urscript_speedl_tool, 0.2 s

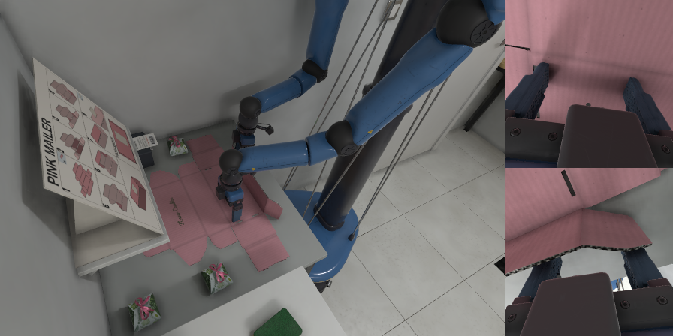R 25 845 818, -8 100 -4, -27 2 96, 74. L -10 861 585, -1 100 0, -47 0 88, 94. Base. Camera 875, 6 75 66, 100 -8 0

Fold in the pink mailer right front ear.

speedl(in_tool([0.063, 0.002, 0.016, 0.01, -0.01, -0.25]), a=5) # right
rq_move(13) # right
speedl(in_tool([0.000, 0.000, 0.000, 0.00, 0.00, 0.00]), a=5) # left
rq_move(0) # left
set_base([0.000, 0.000, 0.00])
